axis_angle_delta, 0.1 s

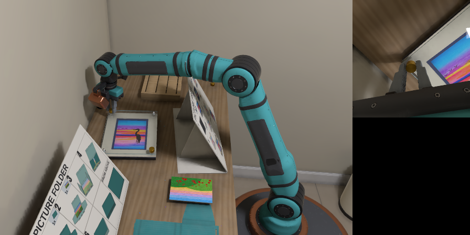R 782 388 55, 0 0 -100, -93 -38 0, 21. Base. Camera -342 1015 1001, 59 -53 -61, -65 -76 4

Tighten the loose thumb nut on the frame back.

position: 0.0 0.0 -0.1; rotation: 0.00 0.00 1.00 19.5; gripper: 3.6
base: 0.0 0.0 0.0
